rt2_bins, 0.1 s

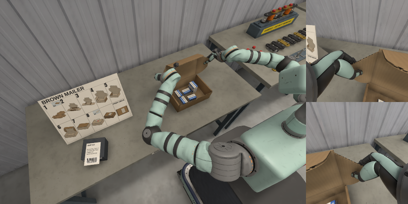R 620 -155 187, 31 53 -79, 73 -66 -16, 0, tips 12 34 104, 17 43 105, 8 45 105. L 620 160 190, 31 -52 -80, -72 -68 16, 0, tips 12 -35 104, 18 -44 105, 2 -46 105. Base. Camera 60 495 896, 51 -24 -83, -45 -89 -2

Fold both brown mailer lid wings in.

0 126 132 129 126 128 121 253 128 128 128 128 128 128 128 128 128 125 123 129 129 128 135 255 129 128 128 128 128 128 128 128 128 128 128 128
